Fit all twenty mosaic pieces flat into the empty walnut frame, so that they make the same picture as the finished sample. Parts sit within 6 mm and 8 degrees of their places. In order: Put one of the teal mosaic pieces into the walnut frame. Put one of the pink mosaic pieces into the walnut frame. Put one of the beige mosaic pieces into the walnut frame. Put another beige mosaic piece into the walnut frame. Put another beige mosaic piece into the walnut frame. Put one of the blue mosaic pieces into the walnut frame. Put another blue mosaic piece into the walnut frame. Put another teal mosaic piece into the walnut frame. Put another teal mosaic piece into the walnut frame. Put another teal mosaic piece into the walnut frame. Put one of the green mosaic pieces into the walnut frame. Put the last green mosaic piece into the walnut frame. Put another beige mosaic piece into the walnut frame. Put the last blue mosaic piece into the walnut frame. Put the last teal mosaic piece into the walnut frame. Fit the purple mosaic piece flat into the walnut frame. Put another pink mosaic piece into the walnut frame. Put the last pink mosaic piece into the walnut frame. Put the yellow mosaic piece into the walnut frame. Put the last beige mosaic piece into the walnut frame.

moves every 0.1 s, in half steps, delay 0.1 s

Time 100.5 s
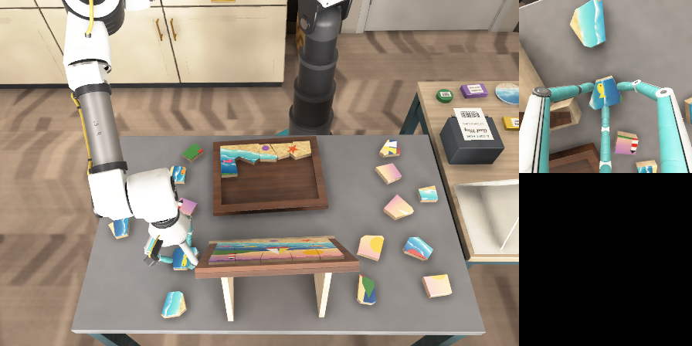C556 R452724342500600500430500572045t500472699i525515699m475515699e427603415

Ri494495498
hold
R502490504
R502480504
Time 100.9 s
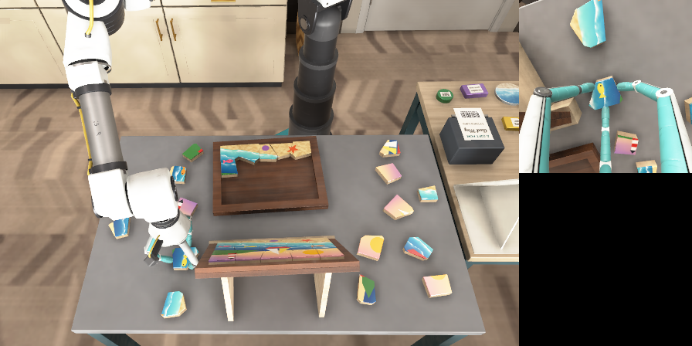C556 R452724342500600500430500572045t500472699i525515699m475515699e427603415

R500468506500498500500
R500454511500494500500
R498448526500486500500
R496446545500474500500
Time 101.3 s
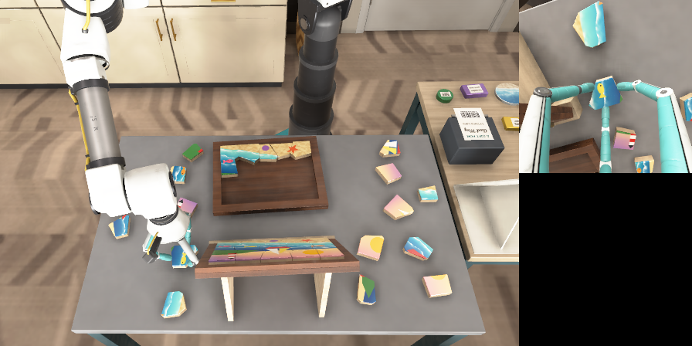C556 R452719343500600500429500570045t500472699i525515699m475515699e424603419

R492456561500464500500
R489468570500456500500e466504565
R489482572501454501500e471506563
R491490574503454500500
